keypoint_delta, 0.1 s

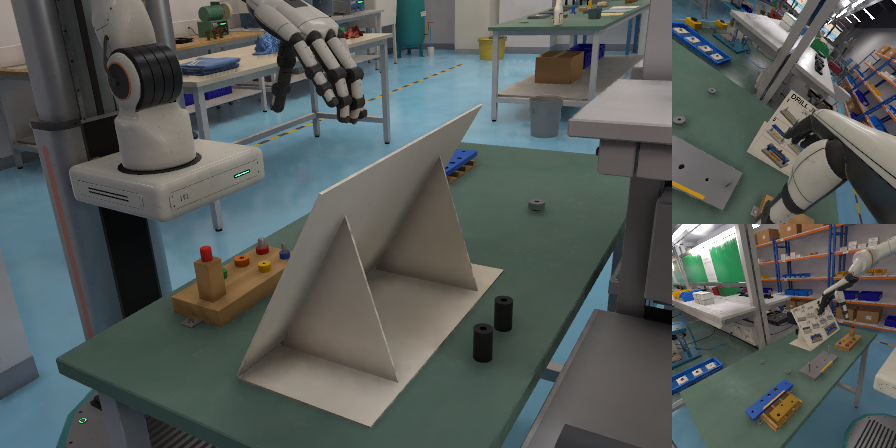R -48 207 1033, 0 100 0, 81 0 -59, 136, tips 21 -15 175, 30 148 177, 6 149 178, -18 150 173, -40 147 146. Base. Camera 465, -3 37 93, 100 7 0

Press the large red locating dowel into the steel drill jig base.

R500500500501500500501500500t500500500i500500500m500500500r500500500l500500500 B515449500
